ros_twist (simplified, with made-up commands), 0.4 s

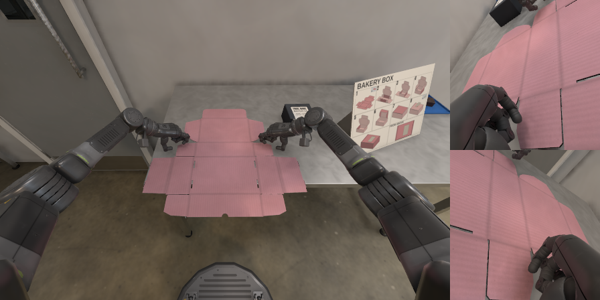R 598 -194 813, 5 11 -99, 42 90 12, 26, tips 17 18 107, 16 75 108, 6 44 74, -10 40 66, -21 39 60. L 595 200 814, 5 -11 -99, -42 90 -12, 25, tips 17 -19 107, 16 -75 108, 6 -44 74, -10 -40 66, -22 -39 60. Base. Head 0 48. Camera 86 0 1397, 64 0 -76, 0 -100 0

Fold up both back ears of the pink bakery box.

right_twist: {linear: {x: -0.002, y: 0.004, z: -0.026}, angular: {x: 0.00, y: 0.00, z: 0.00}}
right_gripper: {position: 0.026}
right_thumb: {thumb_x: 0.000, thumb_y: 0.000, thumb_z: 0.000}
right_index: {index_x: 0.000, index_y: 0.000, index_z: 0.000}
right_middle: {middle_x: 0.000, middle_y: 0.000, middle_z: 0.000}
right_ring: {ring_x: 0.000, ring_y: 0.000, ring_z: 0.000}
right_little: {little_x: 0.000, little_y: 0.000, little_z: 0.000}
left_twist: {linear: {x: -0.001, y: -0.004, z: -0.024}, angular: {x: 0.00, y: 0.00, z: 0.00}}
left_gripper: {position: 0.025}
left_thumb: {thumb_x: 0.000, thumb_y: 0.000, thumb_z: 0.000}
left_index: {index_x: 0.000, index_y: 0.000, index_z: 0.000}
left_middle: {middle_x: 0.000, middle_y: 0.000, middle_z: 0.000}
left_ring: {ring_x: 0.000, ring_y: 0.000, ring_z: 0.000}
left_little: {little_x: 0.000, little_y: 0.000, little_z: 0.000}
cmd_vel: {linear: {x: 0.000, y: 0.000}, angular: {z: 0.000}}
head: {pan: 0.00, tilt: 0.00}
